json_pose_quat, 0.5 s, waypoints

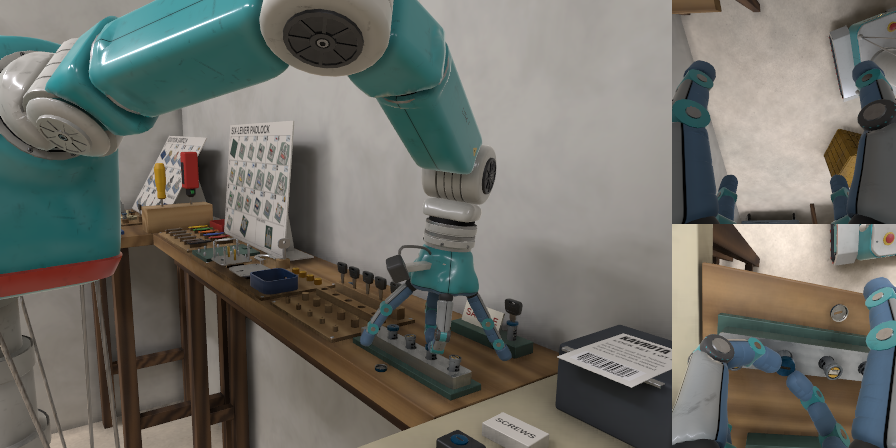R 314 -545 30, -9 8 -99, 79 61 -2, 11, tips 0 -12 111, 79 0 120, 0 13 111, -86 0 117. L 269 502 236, 0 0 -100, 42 -91 0, 126, tips 0 73 123, 73 0 123, 0 -73 123, -73 0 123. Base. Camera -240 -864 294, 75 64 -18, 65 -76 0
{"right": {"position": [0.314, -0.545, 0.030], "rotation": [0.057, -0.439, -0.897, -0.018], "gripper": 0.011, "thumb": [0.000, -0.012, 0.111], "index": [0.079, 0.000, 0.120], "middle": [0.000, 0.013, 0.111], "ring": [-0.086, 0.000, 0.117]}, "left": {"position": [0.269, 0.502, 0.236], "rotation": [0.002, -0.976, -0.217, 0.001], "gripper": 0.126, "thumb": [0.000, 0.073, 0.123], "index": [0.073, 0.000, 0.123], "middle": [0.000, -0.073, 0.123], "ring": [-0.073, 0.000, 0.123]}, "base": [0.000, 0.000, 0.000]}

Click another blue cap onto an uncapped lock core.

{"right": {"position": [0.315, -0.545, 0.035], "rotation": [0.058, -0.439, -0.897, -0.017], "gripper": 0.027, "thumb": [0.000, -0.020, 0.111], "index": [0.091, 0.000, 0.113], "middle": [0.000, 0.020, 0.111], "ring": [-0.093, 0.000, 0.111]}, "left": {"index": [0.072, 0.000, 0.123]}}
